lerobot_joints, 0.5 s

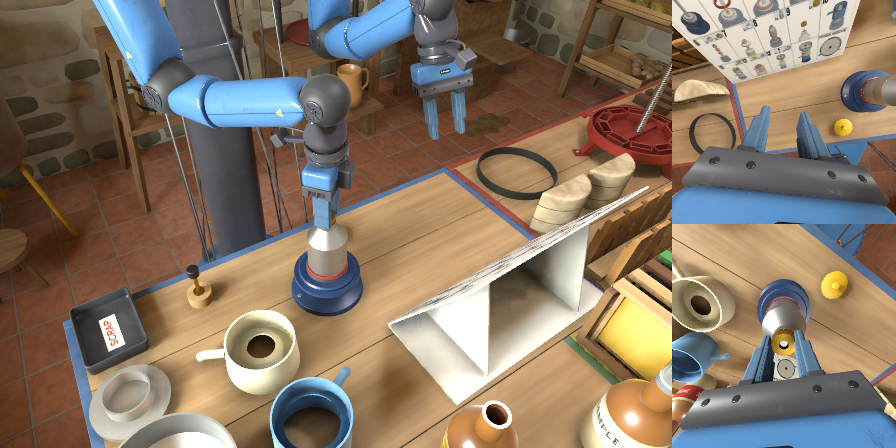R joints -30 12 95 0 -107 -10, 451 -2 207, 0 0 -100, -64 77 0, 31. L joints 6 -3 129 0 -106 151, 455 253 301, 34 3 -94, -37 -92 -17, 39. Torso joints 815. Base. Camera 987 -316 776, -61 38 -69, 52 85 1
{"right_j1.pos": -29.9, "right_j2.pos": 12.2, "right_j3.pos": 94.9, "right_j4.pos": 0.1, "right_j5.pos": -107.1, "right_j6.pos": -10.0, "right_grip.pos": 33, "left_j1.pos": 5.7, "left_j2.pos": -2.6, "left_j3.pos": 128.5, "left_j4.pos": -0.1, "left_j5.pos": -105.8, "left_j6.pos": 151.1, "left_grip.pos": 41, "t1.pos": 815.2, "forward.pos": 0.0, "left.pos": 0.0, "turn_left.pos": 0.0}

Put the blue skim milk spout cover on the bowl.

{"right_j1.pos": -29.9, "right_j2.pos": 11.9, "right_j3.pos": 95.2, "right_j4.pos": 0.1, "right_j5.pos": -107.0, "right_j6.pos": 53.2, "right_grip.pos": 0, "left_j1.pos": 5.7, "left_j2.pos": -2.7, "left_j3.pos": 128.6, "left_j4.pos": -0.1, "left_j5.pos": -105.8, "left_j6.pos": 151.0, "left_grip.pos": 41, "t1.pos": 815.2, "forward.pos": 0.2, "left.pos": -0.2, "turn_left.pos": 0.0}
